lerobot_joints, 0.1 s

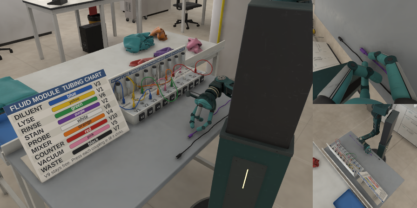R joints -59 -11 101 79 -105 87, 3 252 920, -62 17 -77, 74 -21 -64, 27, tips 0 29 107, 16 9 153, -15 9 152. Torso joints 795. Base. Camera -898 16 1625, 76 36 -54, 43 -90 0
{"j1.pos": -59.2, "j2.pos": -11.1, "j3.pos": 100.8, "j4.pos": 79.4, "j5.pos": -104.8, "j6.pos": 87.1, "grip.pos": 18, "thumb_x.pos": 0.0, "thumb_y.pos": 29.5, "thumb_z.pos": 106.7, "index_x.pos": 15.9, "index_y.pos": 9.2, "index_z.pos": 152.6, "middle_x.pos": -15.3, "middle_y.pos": 8.8, "middle_z.pos": 152.5, "t1.pos": 795.4, "forward.pos": 0.0, "left.pos": 0.0, "turn_left.pos": 0.0}

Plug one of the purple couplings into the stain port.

{"j1.pos": -60.1, "j2.pos": -11.3, "j3.pos": 100.3, "j4.pos": 79.3, "j5.pos": -103.8, "j6.pos": 86.5, "grip.pos": 19, "thumb_x.pos": 0.0, "thumb_y.pos": 29.4, "thumb_z.pos": 105.9, "index_x.pos": 15.7, "index_y.pos": 9.2, "index_z.pos": 152.6, "middle_x.pos": -15.3, "middle_y.pos": 9.0, "middle_z.pos": 152.0, "t1.pos": 795.4, "forward.pos": 0.0, "left.pos": 0.0, "turn_left.pos": 0.0}
